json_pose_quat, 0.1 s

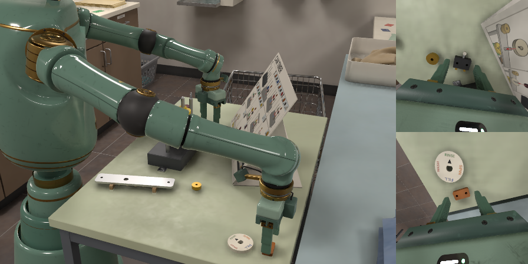R 517 -588 33, 0 0 -100, 60 80 0, 58. L 545 57 30, 0 0 -100, 44 -90 0, 56. Base. Camera 189 -1278 662, 20 87 -44, 97 -23 0
{"right": {"position": [0.517, -0.588, 0.033], "rotation": [0.001, -0.318, -0.948, 0.000], "gripper": 0.058}, "left": {"position": [0.545, 0.057, 0.030], "rotation": [0.002, 0.974, 0.226, 0.001], "gripper": 0.056}, "base": [0.000, 0.000, 0.000]}

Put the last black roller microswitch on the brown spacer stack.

{"left": {"position": [0.546, 0.059, 0.024]}}
